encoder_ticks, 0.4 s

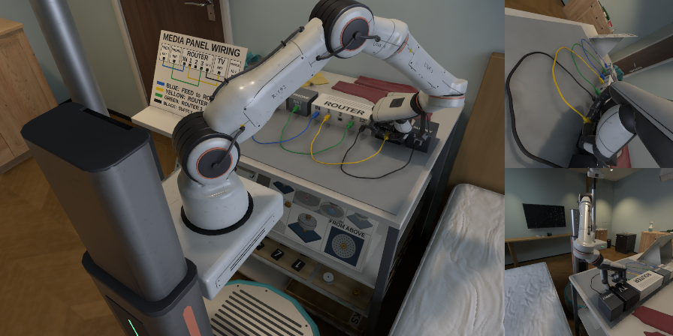R joints 32 53 78 -108 -79 43, 679 -194 36, 39 5 -92, -3 100 5, 0, tips 26 51 154, 26 81 156, 10 64 89, -14 61 79, -31 59 72. Torso joints 545. Base. Camera -373 -469 797, 59 48 -65, 58 -81 -8
2413,2646,2940,820,1151,2542,0,26,51,154,26,81,156,10,64,89,-14,61,79,-31,59,72,545,0,0,2048

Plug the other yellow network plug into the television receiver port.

2415,2642,2951,821,1158,2537,4,26,48,154,26,83,156,9,64,90,-14,61,80,-30,59,72,545,0,0,2048
